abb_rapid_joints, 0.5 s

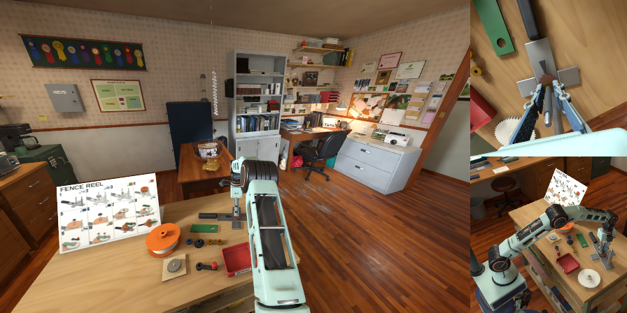R joints 22 55 8 62 -8 63 101, 641 -191 54, 0 0 -100, 91 -42 0, 23. Torso joints 330. Camera 5 98 683, 84 -37 -39, -40 -92 0
MoveAbsJ [21.7,55.2,8.4,62.4,-7.6,62.9,101.2], vmax, fine, tool0;
g_MoveTo 22.7;
Set_torso [330.4];

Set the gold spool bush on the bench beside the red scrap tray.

MoveAbsJ [21.6,53.9,8.4,61.2,-7.2,65.5,101.0], vmax, fine, tool0;
g_MoveTo 12.5;
